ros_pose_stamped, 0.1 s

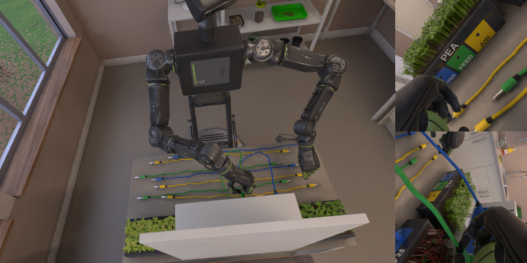R 584 65 211, 55 0 -83, 0 100 0, 2, tips 18 34 107, 18 57 109, 6 45 63, -10 43 56, -22 42 50. L 457 372 59, 2 18 -98, -100 5 -1, 12, tips 18 -28 106, 18 -66 108, 6 -44 74, -10 -41 66, -22 -39 60. Base. Camera 830 -43 1035, -56 -4 -83, 7 99 -10
right_pose: {position: {x: 0.5838, y: 0.0653, z: 0.2109}, orientation: {x: 0.002, y: 0.958, z: 0.001, w: 0.288}}
right_gripper: {position: 0.0017}
right_thumb: {thumb_x: 0.0184, thumb_y: 0.0343, thumb_z: 0.1065}
right_index: {index_x: 0.0182, index_y: 0.0574, index_z: 0.1091}
right_middle: {middle_x: 0.0063, middle_y: 0.0446, middle_z: 0.0627}
right_ring: {ring_x: -0.0100, ring_y: 0.0434, ring_z: 0.0556}
right_little: {little_x: -0.0218, little_y: 0.0420, little_z: 0.0504}
left_pose: {position: {x: 0.4568, y: 0.3717, z: 0.0590}, orientation: {x: -0.685, y: 0.723, z: 0.062, w: 0.069}}
left_gripper: {position: 0.0121}
left_thumb: {thumb_x: 0.0175, thumb_y: -0.0277, thumb_z: 0.1061}
left_index: {index_x: 0.0179, index_y: -0.0656, index_z: 0.1076}
left_middle: {middle_x: 0.0065, middle_y: -0.0440, middle_z: 0.0742}
left_ring: {ring_x: -0.0098, ring_y: -0.0405, ring_z: 0.0660}
left_little: {little_x: -0.0216, little_y: -0.0393, little_z: 0.0599}
base: {forward: 0.0000, left: 0.0000, turn_left: 0.000}

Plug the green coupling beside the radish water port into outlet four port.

right_pose: {position: {x: 0.5906, y: 0.0648, z: 0.2122}, orientation: {x: 0.003, y: 0.953, z: 0.003, w: 0.302}}
right_gripper: {position: 0.0003}
right_thumb: {thumb_x: 0.0196, thumb_y: 0.0521, thumb_z: 0.0940}
right_index: {index_x: 0.0227, index_y: 0.0396, index_z: 0.0971}
right_middle: {middle_x: 0.0063, middle_y: 0.0446, middle_z: 0.0626}
right_ring: {ring_x: -0.0102, ring_y: 0.0437, ring_z: 0.0555}
right_little: {little_x: -0.0214, little_y: 0.0420, little_z: 0.0504}
left_pose: {position: {x: 0.4571, y: 0.3715, z: 0.0587}, orientation: {x: -0.685, y: 0.723, z: 0.062, w: 0.069}}
left_gripper: {position: 0.0117}
left_thumb: {thumb_x: 0.0175, thumb_y: -0.0275, thumb_z: 0.1062}
left_index: {index_x: 0.0174, index_y: -0.0649, index_z: 0.1073}
left_middle: {middle_x: 0.0064, middle_y: -0.0440, middle_z: 0.0742}
left_little: {little_x: -0.0215, little_y: -0.0393, little_z: 0.0600}
